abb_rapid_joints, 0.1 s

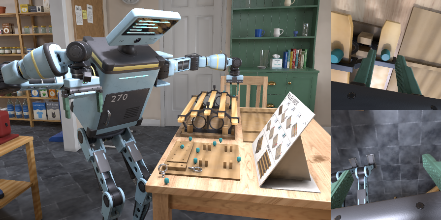R joints 137 76 -85 120 -76 106 -134, 402 -380 1007, 0 0 -100, 0 -100 0, 110. L joints 111 107 -86 52 96 -87 -110, 152 850 883, 0 0 -100, 81 59 0, 31. Torso joints 356. Base. Camera 1349 -829 1250, -73 64 -23, 66 75 -2
T_ROB_R: MoveAbsJ [137.4,76.2,-84.8,119.5,-75.6,106.4,-134.5], vmax, fine, tool0;
T_ROB_R: g_MoveTo 110.0;
T_ROB_L: MoveAbsJ [110.8,107.3,-86.0,51.5,95.6,-87.4,-109.8], vmax, fine, tool0;
T_ROB_L: g_MoveTo 31.4;
Set_torso [355.9];
Set_base [0.0,0.0,0.0];

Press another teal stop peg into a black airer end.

T_ROB_R: MoveAbsJ [137.3,76.3,-84.8,119.5,-75.7,106.4,-134.5], vmax, fine, tool0;
T_ROB_L: MoveAbsJ [109.5,110.4,-80.8,60.2,93.9,-90.7,-103.9], vmax, fine, tool0;
Set_base [0.0,-0.1,0.0];
